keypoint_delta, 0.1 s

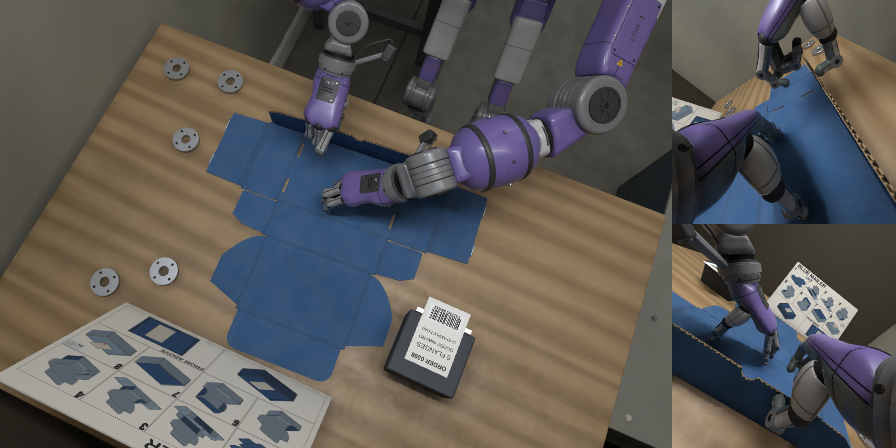R -22 925 450, -7 98 -20, -34 -21 -92, 25, tips 20 19 106, 16 75 108, 6 44 74, -10 40 66. L 37 977 348, -3 100 -1, 99 3 -10, 96, tips 16 10 123, 21 -106 124, 4 -106 125, -12 -107 122. Base. Camera 1792, -1 96 29, 100 1 0

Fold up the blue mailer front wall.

R485506495499499495502501504t498501500i500501501m500500500r500500500 L499516500499497503518504501t503497501i500500500m500504502r500500500 B500500500
